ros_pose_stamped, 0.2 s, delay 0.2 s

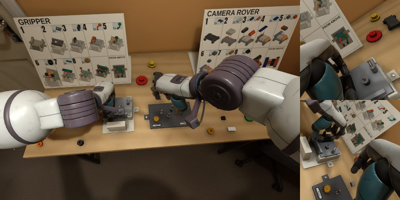R 694 -205 149, -1 0 -100, 71 70 0, 45, tips 20 13 151, 21 103 152, 8 54 93. L 735 11 53, 3 -2 -100, -99 -10 -3, 19, tips 24 -30 134, 25 -84 136, 8 -55 78. Base. Camera 456 -153 601, 49 1 -87, 3 -100 0
right_pose: {position: {x: 0.6936, y: -0.2051, z: 0.1486}, orientation: {x: -0.385, y: -0.923, z: 0.000, w: 0.003}}
right_gripper: {position: 0.0446}
right_thumb: {thumb_x: 0.0199, thumb_y: 0.0135, thumb_z: 0.1513}
right_index: {index_x: 0.0214, index_y: 0.1028, index_z: 0.1524}
right_middle: {middle_x: 0.0081, middle_y: 0.0543, middle_z: 0.0929}
left_pose: {position: {x: 0.7351, y: 0.0115, z: 0.0534}, orientation: {x: -0.740, y: 0.672, z: -0.019, w: 0.001}}
left_gripper: {position: 0.0193}
left_thumb: {thumb_x: 0.0243, thumb_y: -0.0299, thumb_z: 0.1340}
left_index: {index_x: 0.0254, index_y: -0.0837, index_z: 0.1361}
left_middle: {middle_x: 0.0085, middle_y: -0.0555, middle_z: 0.0782}
base: {forward: 0.0000, left: 0.0000, turn_left: 0.000}

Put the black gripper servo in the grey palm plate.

right_pose: {position: {x: 0.6968, y: -0.2820, z: 0.1363}, orientation: {x: -0.389, y: -0.921, z: 0.000, w: 0.003}}
right_gripper: {position: 0.0441}
right_thumb: {thumb_x: 0.0203, thumb_y: 0.0132, thumb_z: 0.1510}
right_index: {index_x: 0.0215, index_y: 0.1025, index_z: 0.1525}
right_middle: {middle_x: 0.0083, middle_y: 0.0543, middle_z: 0.0932}
left_pose: {position: {x: 0.7351, y: 0.0120, z: 0.0505}, orientation: {x: -0.740, y: 0.672, z: -0.018, w: 0.001}}
left_gripper: {position: 0.0219}
left_thumb: {thumb_x: 0.0246, thumb_y: -0.0278, thumb_z: 0.1340}
left_index: {index_x: 0.0254, index_y: -0.0859, index_z: 0.1361}
left_middle: {middle_x: 0.0085, middle_y: -0.0553, middle_z: 0.0788}
